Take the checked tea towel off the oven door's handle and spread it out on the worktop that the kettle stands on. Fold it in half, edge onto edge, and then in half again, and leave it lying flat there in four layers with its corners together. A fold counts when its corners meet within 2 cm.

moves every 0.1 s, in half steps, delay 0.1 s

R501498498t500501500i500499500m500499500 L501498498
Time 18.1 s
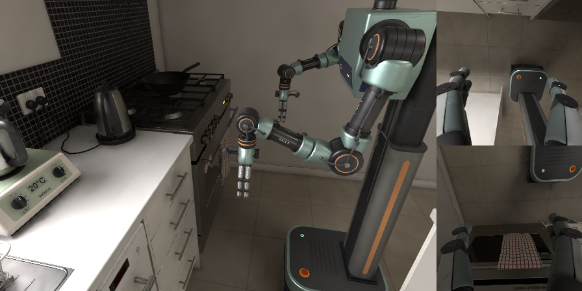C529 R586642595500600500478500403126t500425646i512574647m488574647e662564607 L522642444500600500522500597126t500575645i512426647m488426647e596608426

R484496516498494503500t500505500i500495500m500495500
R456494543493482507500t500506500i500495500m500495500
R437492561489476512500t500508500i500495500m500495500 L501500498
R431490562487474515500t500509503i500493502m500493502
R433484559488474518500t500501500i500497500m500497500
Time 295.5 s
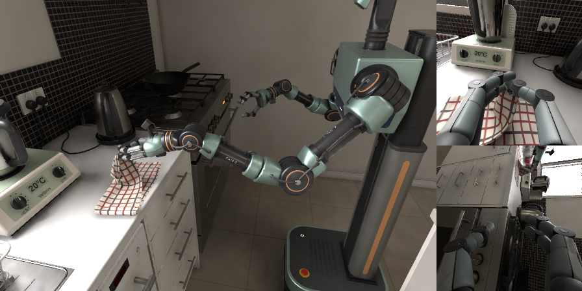C529 R527611540416526452477404487052t500465646i512534647m488534647e648629575 L424600429404524513512496599000t500501641i512502642m488494646e554614412

L501498523496500499500
L499498526494500501500
L500498529494500501500
L501498527494500501500
L501498523494500501500
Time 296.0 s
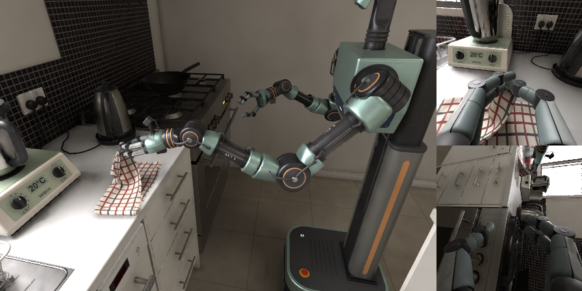C529 R527611540416526452477404487052t500465646i512534647m488534647e648629575 L423600435404524512512501599000t500501641i512502642m488494646e553614418

L502500518
L502498511
hold
hold
hold
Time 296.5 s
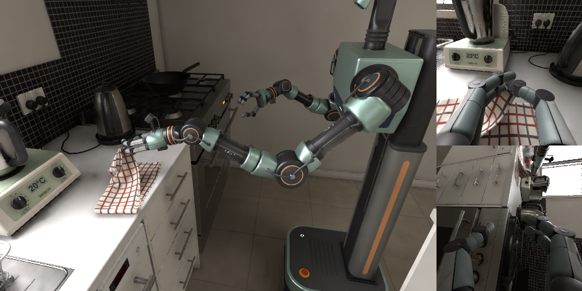C529 R527611540416526452477403487052t500465646i512534647m488534647e648629575 L423600439404524511512503599000t500501641i512502642m488494646e553614420

hold
L502496497
L507490486498500499500
L511482473498502499500
L514472459499504497500
L516466448499504497500
L518460442499504497500m500523487
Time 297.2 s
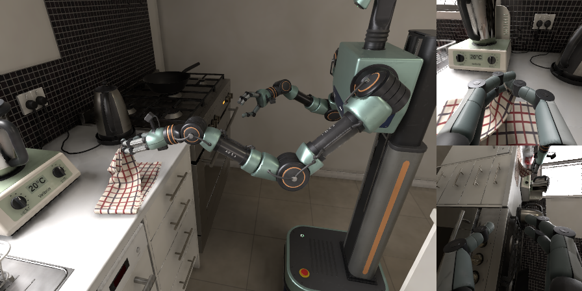C529 R527611540416526452477403487052t500465646i512534647m488534647e648629575 L425596432404525513514503599000t500501641i512502642m488494646e553613412

L519458440499506497500
L517450436499506497500
L512448436
L510446439501502498500
L508448442
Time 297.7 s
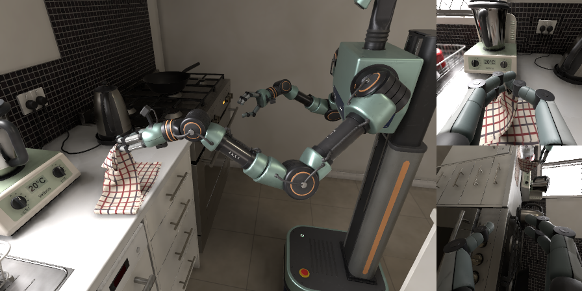C529 R527611539416526452477403487052t500465646i512534647m488534647e648629575 L429585416405528516518503598000t500501641i512502642m488494646e552607396

L506450446
L506456453498500499500
L505460460
L504468469
L502482482500502500500
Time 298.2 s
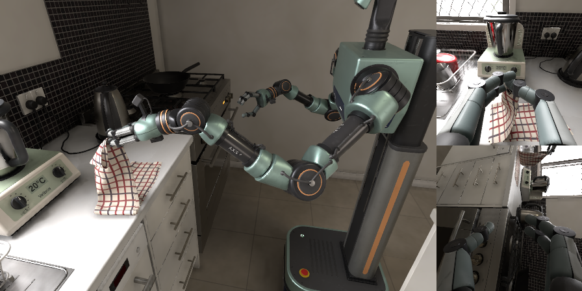C529 R527611539416526452477404487052t500465646i512534647m488534647e648629574 L430573403406529517518503598000t500501641i512502642m488494646e551599387

hold
L503498499500500500500
hold
hold
hold
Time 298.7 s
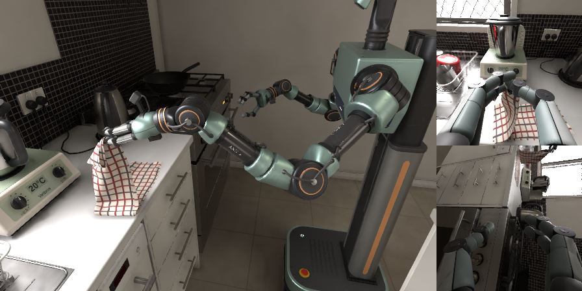C529 R527611539416526452477404487052t500465646i512534647m488534647e648629574 L430572402406529517519503598000t500501641i512502642m488494646e551599387

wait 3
L514502507
L527508514500502500500
L534514518
L535520524500502500500
L527530531502500501500
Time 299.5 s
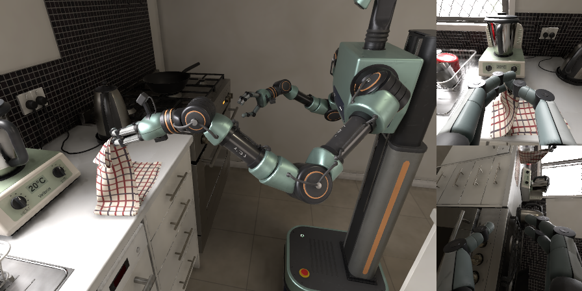C529 R527611539416526452477404487052t500465646i512534647m488534647e648629575 L435575405406529518520503598000t500501641i512502642m488494646e556602384

L517534536505498503500
L504542544507496505500
L493546549505496503500
L489546551503494502500
L489546551501494503500
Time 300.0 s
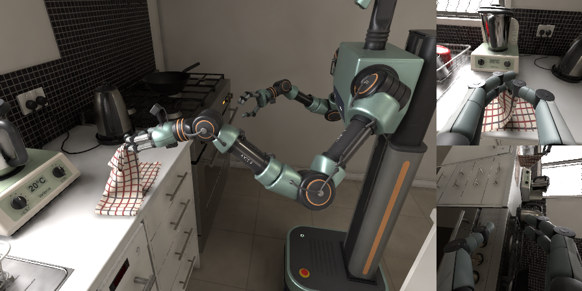C529 R527611539416526452477404487052t500465646i512534647m488534647e648629574 L436585415405526517517500599000t500501641i512502642m488493646e559612393

L491546552501494503500
L491544552501494503500
L493544553499496502500
L497548551495498497500
L502544547493498495500
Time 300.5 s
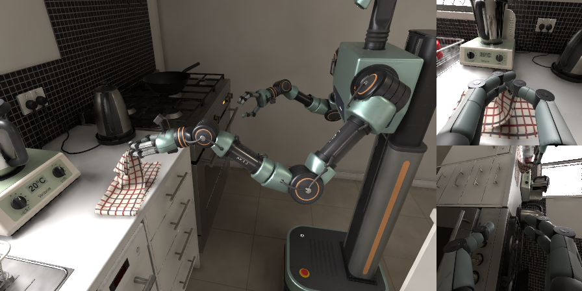C529 R527611540416526452477404487052t500465646i512534647m488534647e648629574 L433598429404525512513501599000t500501641i512502642m488493646e560619410

L504542544492498494500
L506536538487500494500
L507528532484500492500
L508524527481498492500
L509520523483498493500
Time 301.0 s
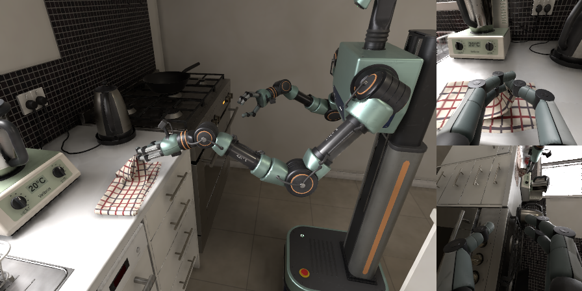C529 R527611540416526452477404487052t500465646i512534647m488534647e648629575 L434608439405532508512511599000t500501641i512502642m488493646e561621421

L509516518486500493500
L508512513489500495500
hold
L503500502
L503496499498500499500
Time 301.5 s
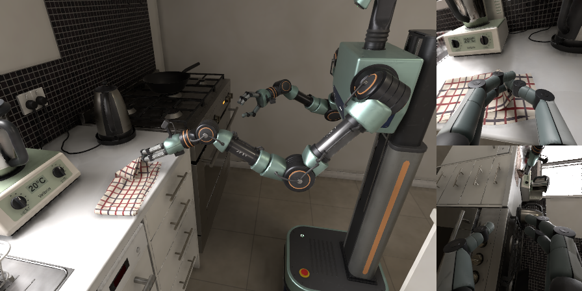C529 R527611540416526452477403487052t500465646i512534647m488534647e648629575 L435612443407536504512520597000t500501641i512502642m488493646e562622425

hold
L501498498500500500500
hold
L503498499
L505502503496498499500
L508506510489498498500
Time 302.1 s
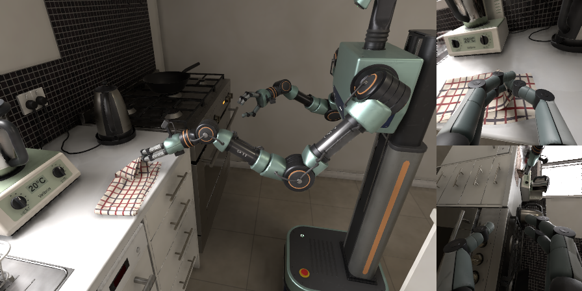C529 R527611540416526452477403487052t500465646i512534647m488534647e648629575 L435612443407537503512522597000t500501641i512502642m488493646e562622426

L511510515485498494500
L512512518482498495500
L514514519479498495500
L514518519477496494500
L514518519478496493500
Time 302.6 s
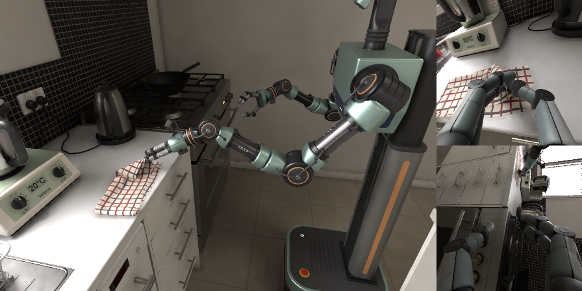C529 R527611540416526452477403487052t500465646i512534647m488534647e648629574 L438617448409541494511537592000t500501641i512502642m488493646e564622434

L513518521478496493500
L512518518477496494500
L511516515479494495500
L511512512483496496500
L508508510488498497500
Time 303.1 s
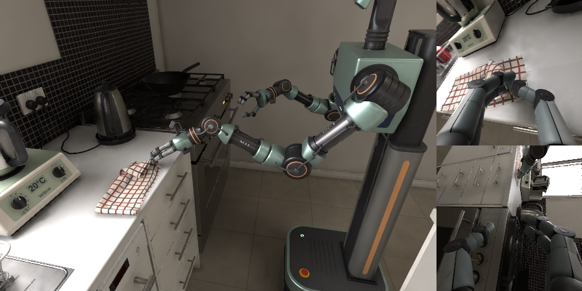C529 R527611540416526452477403487052t500465646i512534647m488534647e648629574 L441622452412544483510553584000t500501641i512502642m488493646e566621443

L504504505
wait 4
L502498497
hold
L502500497
hold
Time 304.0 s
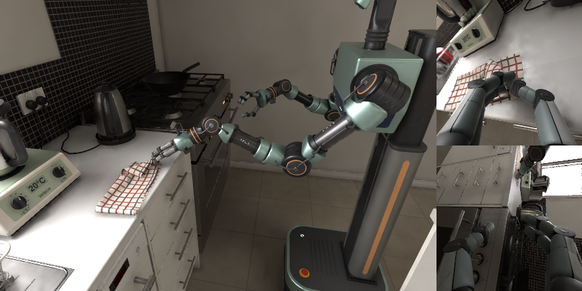C529 R527611540416526452477403487052t500465646i512534647m488534647e648629575 L441622453412544481510555583000t500501641i512502642m488493646e566621444

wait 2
L501496498t500482489i500510495m500521489
Lt500493496i500501499m500511494
L503494499t500509503i500488504m500497500
L502494501t500512504i500487504m500495500
L503494502t500519505i500484504m500489500
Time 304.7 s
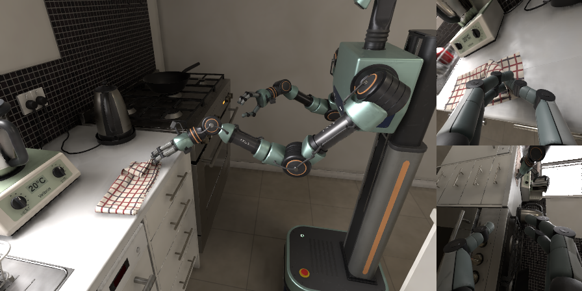C529 R527611540416526452477403487052t500465646i512534647m488534647e648629575 L441622453412544481510555583000t500507643i512495644m488491646e566621444

L504492501t500511503i500491502m500493500
L508492498t500508501i500491501m500492501
L513492499m500496500
L518490498t500504499i500494500m500495500
L522486496497500501500i500496500
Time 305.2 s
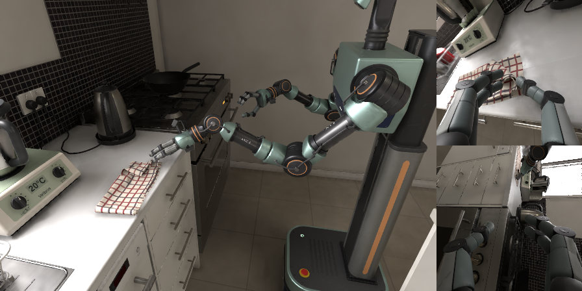C529 R527611540416526452477403487052t500465646i512534647m488534647e648629575 L444620453412544481510555583023t500521646i512481647m488481646e567622445

L521482495488506497500t500503500i500496500m500496500
L515478496478512493500t500504500i500496500m500496500
L512478493471516490500t500504500i500496500m500496500
L510476492468518490500t500504500i500496500m500496500
L510478492468518490500t500504500i500496500m500496500
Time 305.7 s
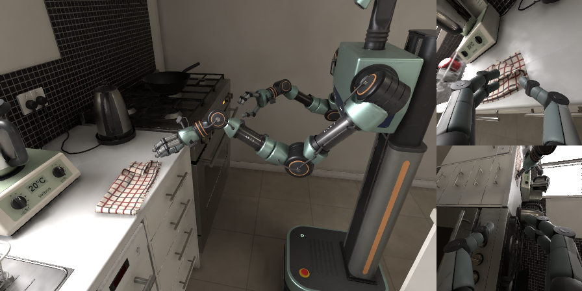C529 R527611540416526452477403487052t500465646i512534647m488534647e648629575 L447615452413546482522570568034t500526645i512475647m488475646e568622445

L508478491471518490500t500504500i500496500m500496500
L504480491471518490500t500503500i500496500m500496500
L500482490470516491500t500504500i500496500m500496500
L498484489468516490500i500496500m500497500
L496486488471518490500t500504500i500496500m500496500
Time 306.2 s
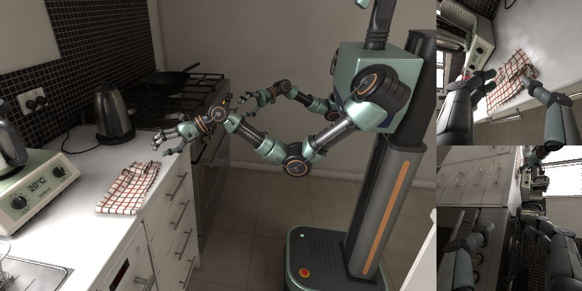C529 R527611540416526452477403487052t500465646i512534647m488534647e648629574 L448611450414548482538583542045t500532645i512469647m488469647e566621444

L493488488471518490500t500503500
L492490490472516491500t500504500i500496500m500496500
L492494490474514492500
L492496490476514493500
L496496492485510494500
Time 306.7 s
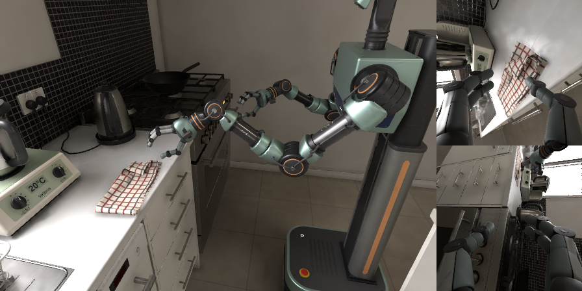C529 R527611540416526452477403487052t500465646i512534647m488534647e648629574 L445609447416551482549586514054t500536645i512465647m488465647e562619442

hold
L501498498500500500500
hold
L500500500502498501500t500501500i500499500m500499500
L497500501512492501500
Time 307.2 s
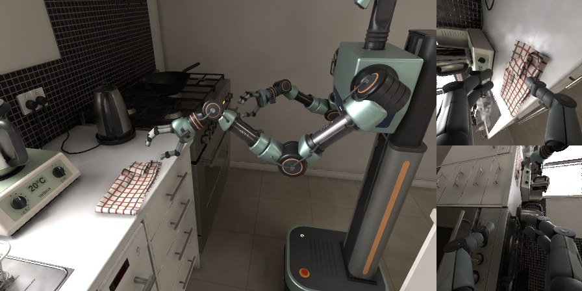C529 R527611540416526452477403487052t500465646i512534647m488534647e648629575 L445609447416552482550586511055t500537645i512465647m488465647e561619441

L493498500521486497500t500502500i500498500m500498500
L488498499527482496500
L487500498528482495500t500502500i500498500m500498500
L488502499527482496500
L489502498527482496500t500502500i500498500m500498500
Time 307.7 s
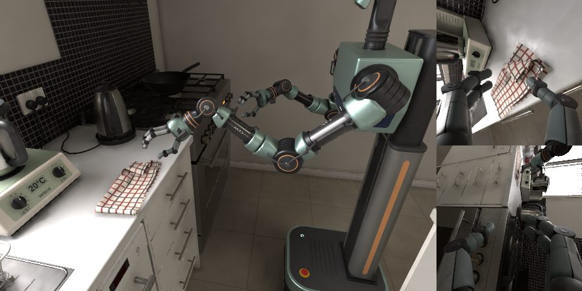C529 R527611540416526452477403487052t500465646i512534647m488534647e648629575 L442610447421558482549579537059t500539645i512463647m488463646e556614441

L488500499528482498500
L487502498528482498500i500498500m500498500
L487502498527482496500
L487502498527482496500t500502500i500498500m500498500
L486500495527482496500i500499500
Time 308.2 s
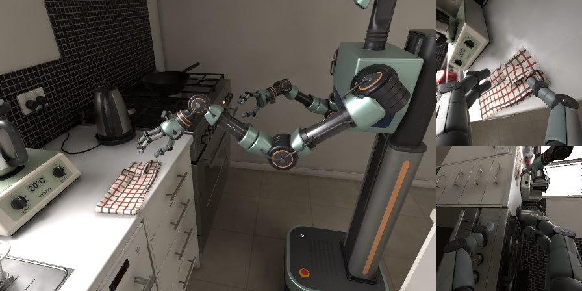C529 R527611540416526452477403487052t500465646i512534647m488534647e648629575 L438611447425565484543565563063t500540645i512460647m488461646e551609440

L486500495527482496500i500498500m500498500
L486500495527482496500
L485500497528484498500t500502500m500498500
L486502495528484498500i500499500m500499500
L485500494527482496500i500498500m500498500
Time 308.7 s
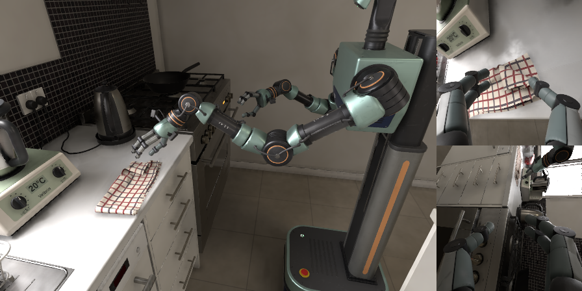C529 R527611540416526452477403487052t500465646i512534647m488534647e648629575 L434612447430570490533545583067t500543645i512459647m488459646e546604437

L485502494527482496500m500499500
L483500493527482496500t500502500i500498500m500498500
L486502493527482496500
L486500493527484496500i500498500m500498500
L485500490528482498500i500499500
